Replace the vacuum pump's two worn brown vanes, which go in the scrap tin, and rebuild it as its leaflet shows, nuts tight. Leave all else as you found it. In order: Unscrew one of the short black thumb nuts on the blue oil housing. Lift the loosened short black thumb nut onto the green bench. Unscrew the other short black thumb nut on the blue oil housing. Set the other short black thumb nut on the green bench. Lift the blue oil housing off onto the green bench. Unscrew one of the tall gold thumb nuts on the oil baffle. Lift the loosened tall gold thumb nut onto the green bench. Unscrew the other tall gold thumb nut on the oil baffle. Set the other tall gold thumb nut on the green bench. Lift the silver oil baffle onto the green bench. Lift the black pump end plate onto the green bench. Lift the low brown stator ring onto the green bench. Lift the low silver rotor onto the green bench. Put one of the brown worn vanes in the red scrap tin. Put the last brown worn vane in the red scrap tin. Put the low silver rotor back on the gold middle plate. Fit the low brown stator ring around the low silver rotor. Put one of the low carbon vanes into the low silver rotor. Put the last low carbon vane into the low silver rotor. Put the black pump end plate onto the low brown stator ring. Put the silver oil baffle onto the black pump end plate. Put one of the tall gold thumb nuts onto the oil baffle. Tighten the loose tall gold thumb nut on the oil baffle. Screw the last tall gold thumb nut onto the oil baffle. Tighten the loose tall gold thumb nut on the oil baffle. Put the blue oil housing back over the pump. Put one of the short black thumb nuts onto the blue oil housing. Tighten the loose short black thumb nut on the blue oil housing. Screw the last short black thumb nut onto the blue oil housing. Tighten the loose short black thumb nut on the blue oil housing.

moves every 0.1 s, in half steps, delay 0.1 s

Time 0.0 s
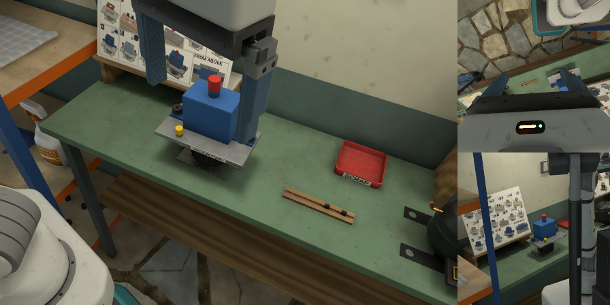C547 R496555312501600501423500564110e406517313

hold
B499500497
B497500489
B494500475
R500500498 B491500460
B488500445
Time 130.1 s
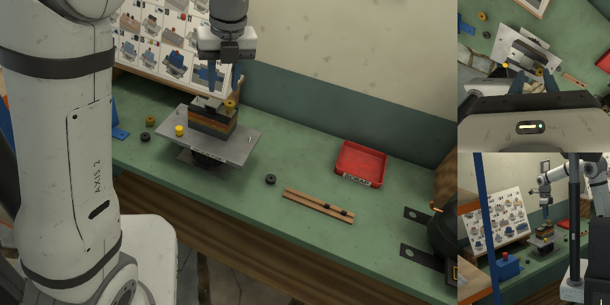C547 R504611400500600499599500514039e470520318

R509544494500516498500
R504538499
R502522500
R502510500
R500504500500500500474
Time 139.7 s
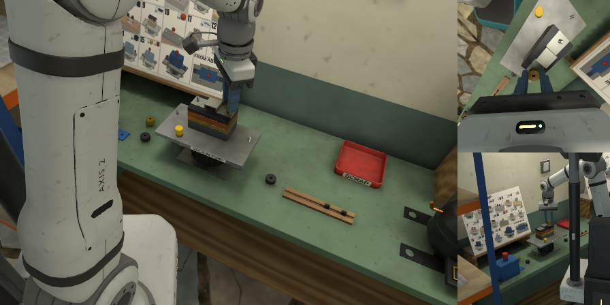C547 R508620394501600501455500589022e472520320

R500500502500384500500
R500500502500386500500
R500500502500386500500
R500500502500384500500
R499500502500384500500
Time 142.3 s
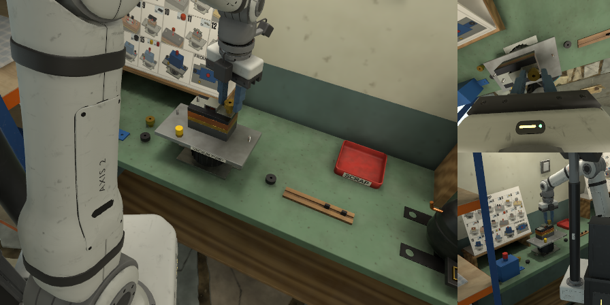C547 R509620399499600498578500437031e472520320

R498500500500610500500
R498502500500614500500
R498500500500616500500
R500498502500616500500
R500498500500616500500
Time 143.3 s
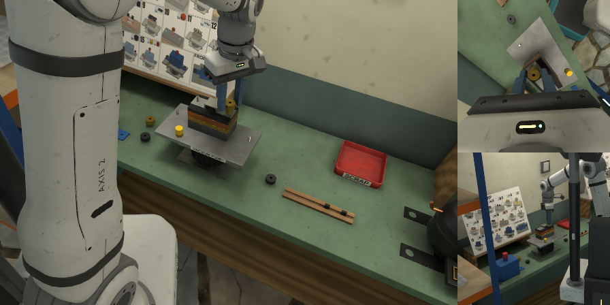C547 R511619395499600501410499456031e472520320

R500500500500616500500
R502500500500616500500
R502500500500614500500
R500498498500614500500
R500498498500616500500
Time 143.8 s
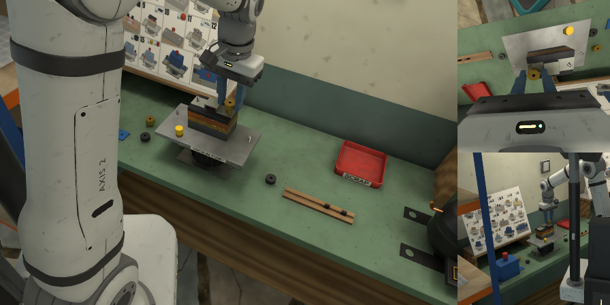C547 R509619394500600501418500557031e472520320

R500500500500616500500
R500500500500616500500
R500500500500614500500
R500498500500614500500
R500498500500616500500
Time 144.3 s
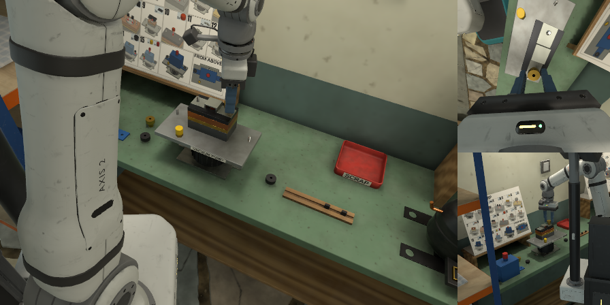C547 R507619395501600500509500600031e472520320

R500500500500616500500
R500502500500614500500
R500502500500614500500
R500500502500608500486
R500500500500570500500
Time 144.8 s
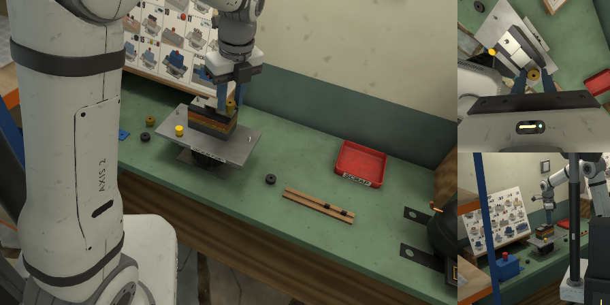C547 R507619397501600499591500542031e472520320

R500500500
R500500500
hold
hold
R500500500500454498500
R500500500500406498500
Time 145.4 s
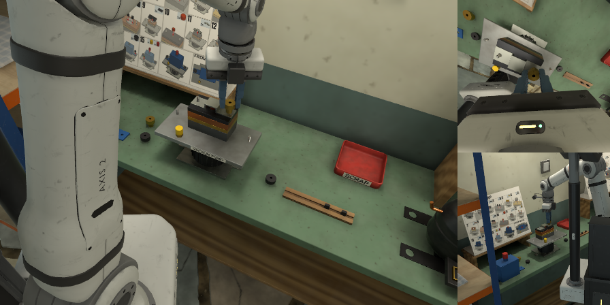C547 R507619398500600498599500512022e472520320

R500498500500386500500
R500498500500386500500
R500498500500384500500
R500498500500384500500
R500498500500384500500
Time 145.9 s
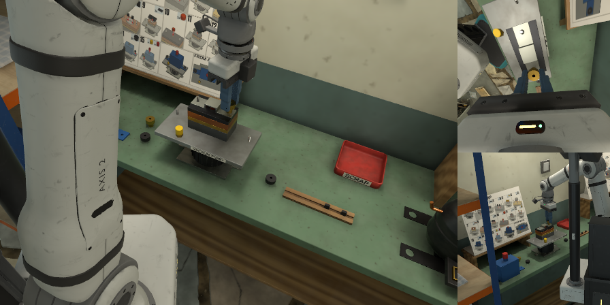C547 R506619396502600499547500588022e472520320

R500498500500386500500
R500498500500386500500
R499498502500384500500
R499498502500384500500
R499498502500384500500
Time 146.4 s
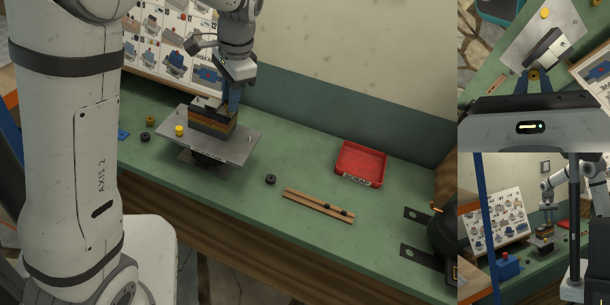C547 R508619394501600501446500584022e472520320

R499498502500384500500
R499498502500384500500
R499498502500386500500
R499498502500386500500
R499498502500384500500
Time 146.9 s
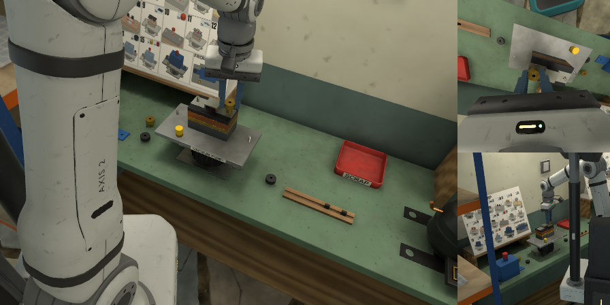C547 R511619394500600502400500495022e472520320

R499498502500384500500
R499498502500384500500
R499498502500384500500
R499498502500384500500
R499498502500386500500
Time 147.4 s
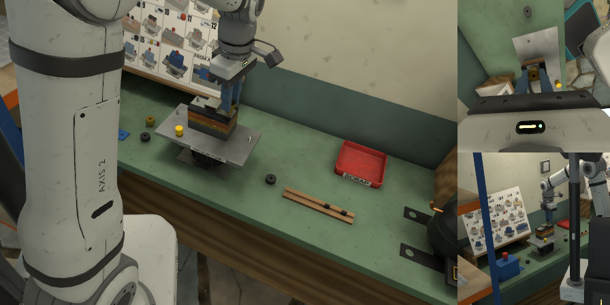C547 R512619397498600501456500410022e472520320

R499498502500386500500
R499498502500384500500
R499498502500384500500
R499500502500392500500
R499500502500432500500
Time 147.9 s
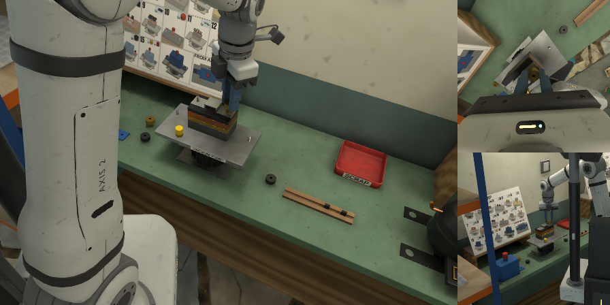C547 R510619399499600499556500417022e472520320

R499500502500474500500
hold
hold
R500500500500500500500
hold
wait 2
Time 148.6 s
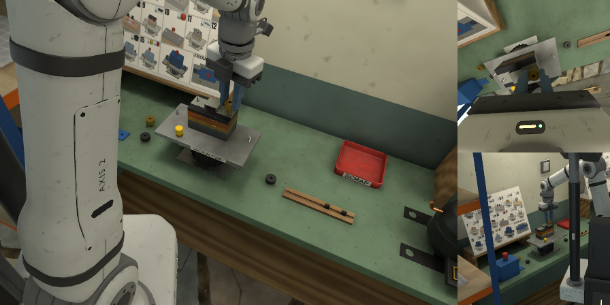C547 R509619399499600499579500439022e472520320

R500500500500500500515
R500500500500500500509
hold
hold
hold
hold
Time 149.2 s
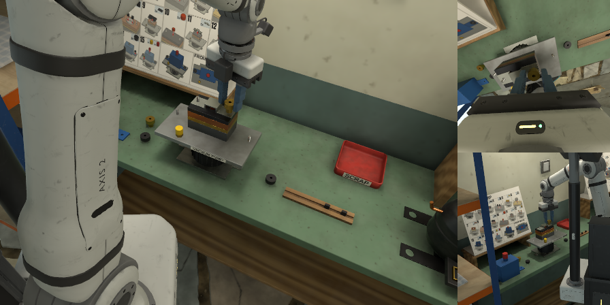C547 R509619399499600499579500439031e472520320

R500500500500504500500
R500500500500540500500
R500500500500584500500
R500500500500608500500
R500498498500614500500
R500498498500616500500
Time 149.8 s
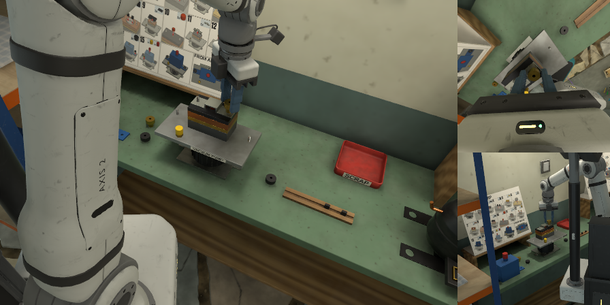C547 R511619399499600499540500408031e472520320

R500500500500616500500
R500500500500616500500
R500500500500614500500
R500498500500614500500
R500500500498616500500
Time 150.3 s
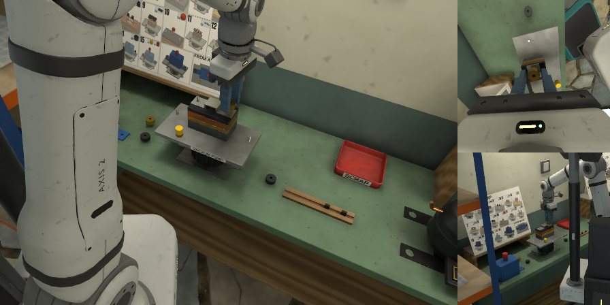C547 R512619396499600501439500420031e472520319

R500500500498616500500
R500500500500614500500
R500500500500614500500
R500500500500616500500
R500500500500616500500
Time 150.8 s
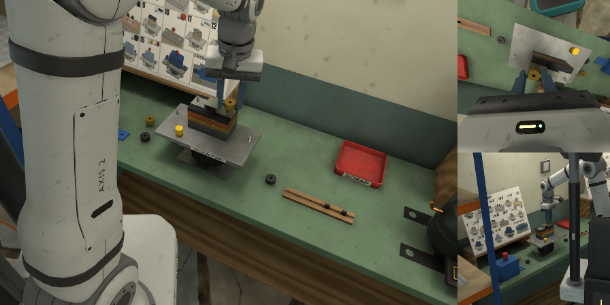C547 R511619394500600501401500513031e472520320

R500500500500616500500
R500498500500616500500
R500498500500616500500
R500500498500614500500
R500500498500614500500
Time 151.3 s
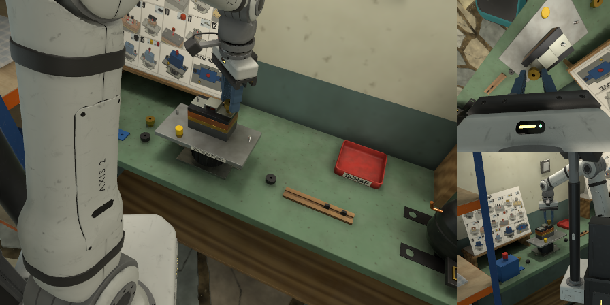C547 R508619394501600501464500593031e472520320

R502498500500616500500
R500498502500616500500
R498498500500614500500
R498500500500614500500
R500500500500616500500
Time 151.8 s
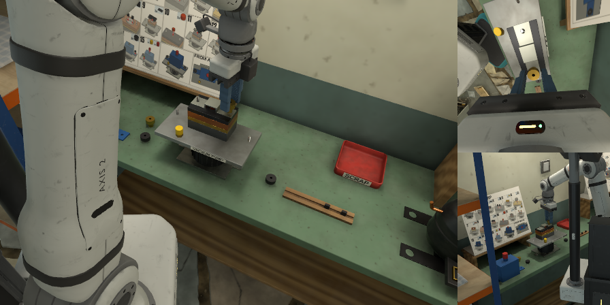C547 R507619396501600499563500578031e472520320

R500500500500612500486
R500500500500578498500
hold
R500500500500506500500
hold
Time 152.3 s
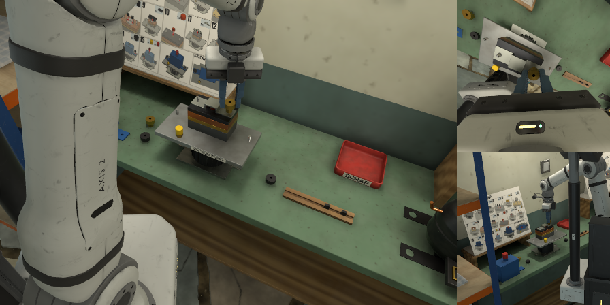C547 R507619398501600498599499512023e472520320

hold
R500500500500452500500
R500500500500406500500
R500498500500386500500
R500500500500386500500
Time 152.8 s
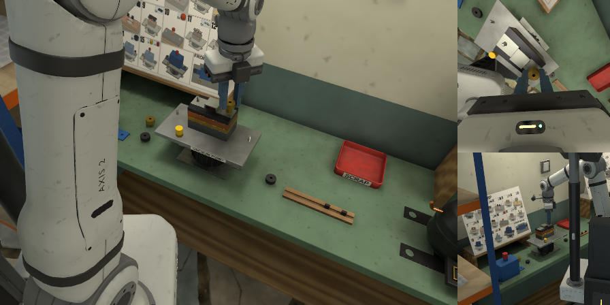C547 R507619397501600499585500553022e472520320

R500500500500384500500
R500500500500384500500
R500500500500386500500
R498500500500386500500
R498498499500384500500
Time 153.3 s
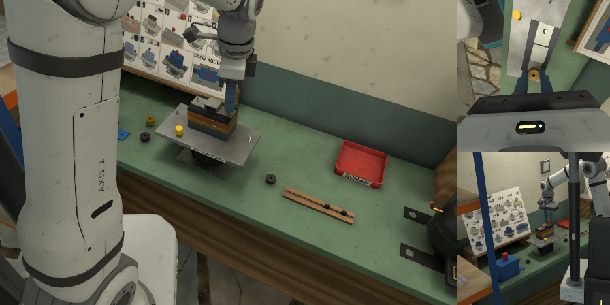C547 R507619394502600501496499600022e472520320

R498500499500384500500
R498500499498384500500
R498500499498384500500
R500500498500384500500
R500500498500386500500
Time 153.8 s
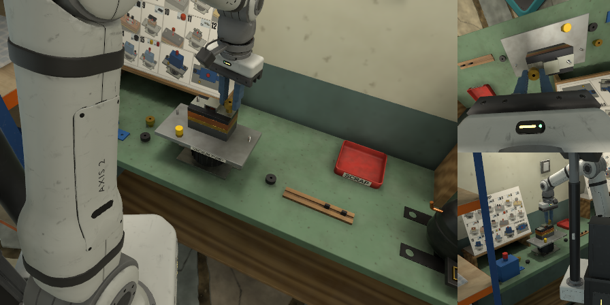C547 R510619394501600502411500545022e472520319

R500500498498386500500
R500500500498384500500
R500502500500384500500
R500502500500384500500
R500500500500384500500
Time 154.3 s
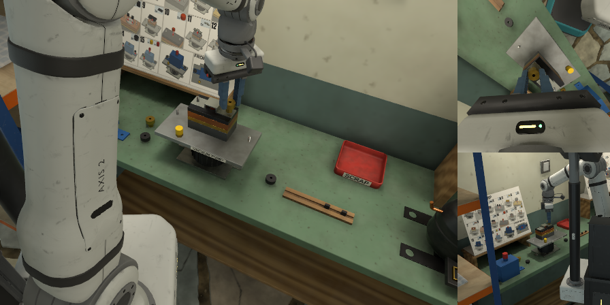C547 R512619395499600501417500445022e472520320

R500500500500384500500
R500500500500386500500
R498500500500386500500
R500502500500384500500
R500502500500384500500
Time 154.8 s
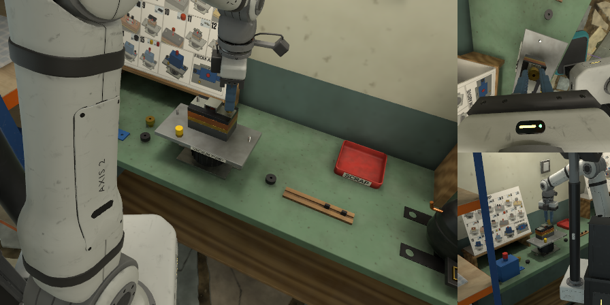C547 R511619398498600499507499400022e472520320

R500502500500384500500
R498502500500392500500
R498502500500432500500
R498502500500474500500
hold
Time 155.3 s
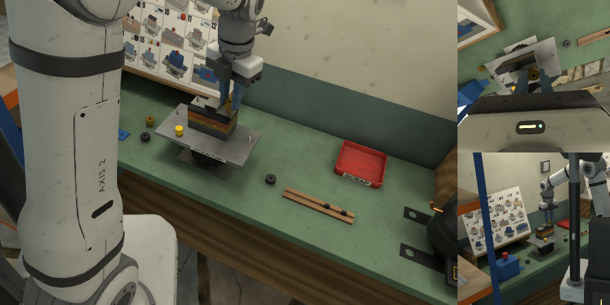C547 R509619399499600498578499438022e472520320

hold
R500500500500500500500
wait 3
R500500500500500500515
R500500500500500500509
hold
hold
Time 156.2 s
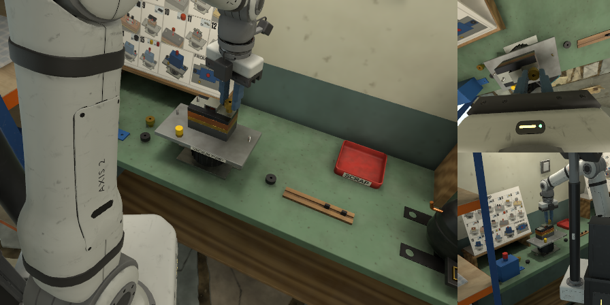C547 R509619399499600498579500439027e472520320

R500500500500504500500
R500500500500540500500
R500500500500586500500
R500500502500610500500
R500500502500616500500
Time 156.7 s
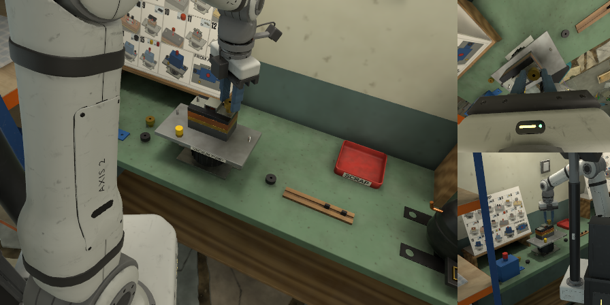C547 R510619399499600499548500413031e472520320

R500500500500616500500
R500500498500618500500
R500500498500618500500
R500500498500616500500
R500498498500616500500
